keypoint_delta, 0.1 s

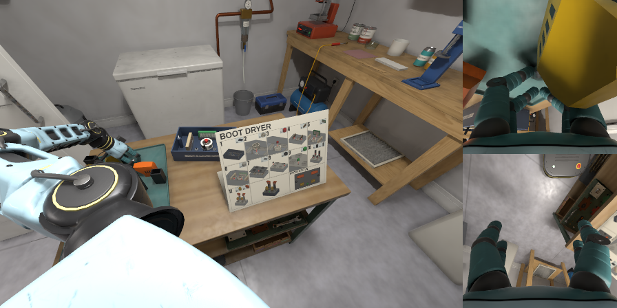R 415 294 -8, 0 100 0, -74 0 67, 112, tips 19 -66 131, 19 66 131, -19 66 131, -19 -66 131. L -442 579 499, 23 93 30, -79 0 61, 13, tips 18 14 131, 19 -16 131, -19 -9 129, -19 7 128. Base. Head 42 48. Camera 607, 0 74 67, 100 0 0

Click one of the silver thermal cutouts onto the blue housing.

R500500500500500500500500500 L500499500511499492490499508t500495498i500508497m500501500r500499500 B500500500
